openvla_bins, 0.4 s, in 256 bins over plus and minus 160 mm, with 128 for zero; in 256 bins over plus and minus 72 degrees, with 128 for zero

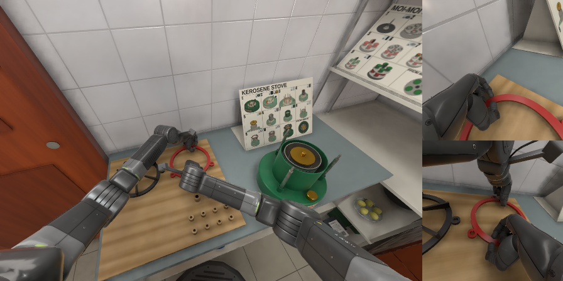R -117 160 713, -34 61 71, 19 -70 69, 3, tips 17 32 107, 18 57 108, 6 44 67, -10 40 59, -21 40 54. L -80 38 834, 34 71 62, -19 70 -69, 3, tips 18 -33 106, 19 -59 108, 6 -43 66, -10 -40 59, -21 -40 53. Base. Head 5 45. Camera 631, 0 -70 -71

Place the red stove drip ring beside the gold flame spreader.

130 101 100 128 128 128 0 128 128 128 128 127 128 128 128 126 128 129 126 128 129 127 129 100 99 128 128 128 0 128 128 128 128 128 128 128 127 128 127 127 128 128 128 128 128 128 128 128 128
